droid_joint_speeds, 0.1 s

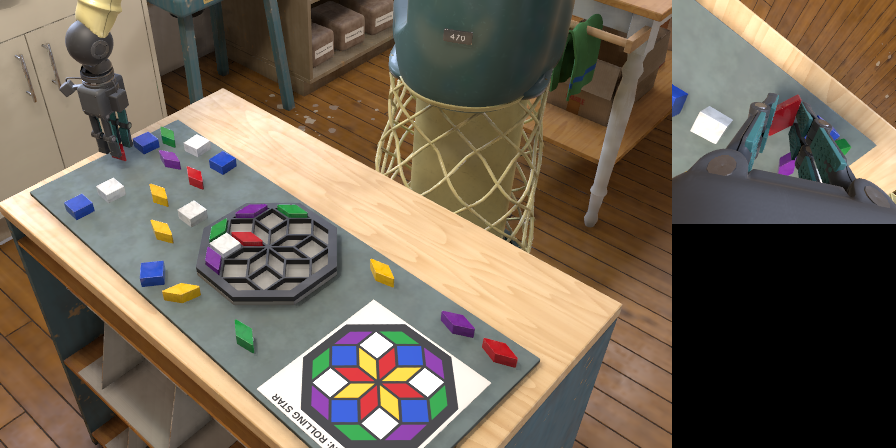R joints 148 31 -30 109 -14 -29 -113, 553 -638 60, -1 1 -100, -99 11 1, 26. Torso joints 655. Base. Camera 1649 229 987, -71 -25 -66, -32 95 -1

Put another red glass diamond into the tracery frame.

[0.04, -0.31, 0.01, 0.14, 0.41, -0.03, 0.28, 0.82, -0.009, 0.000, 0.000, 0.00]
